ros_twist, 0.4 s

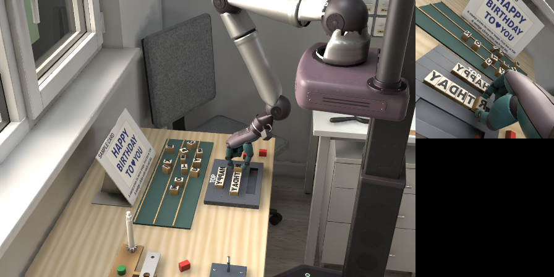R 328 -34 39, 0 0 -100, 99 14 0, 11, tips 15 28 124, 15 64 125, 7 45 63, -10 42 56, -22 41 51. Base. Camera 11 1352 986, 25 -82 -51, -96 -29 0

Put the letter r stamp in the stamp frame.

twist: {linear: {x: 0.002, y: 0.000, z: -0.007}, angular: {x: 0.00, y: 0.00, z: 0.00}}
gripper: {position: 0.000}
thumb: {thumb_x: 0.000, thumb_y: 0.000, thumb_z: 0.000}
index: {index_x: 0.000, index_y: 0.000, index_z: 0.000}
middle: {middle_x: 0.000, middle_y: 0.000, middle_z: 0.000}
ring: {ring_x: 0.000, ring_y: 0.000, ring_z: 0.000}
little: {little_x: 0.000, little_y: 0.000, little_z: 0.000}
cmd_vel: {linear: {x: 0.000, y: 0.000}, angular: {z: 0.000}}
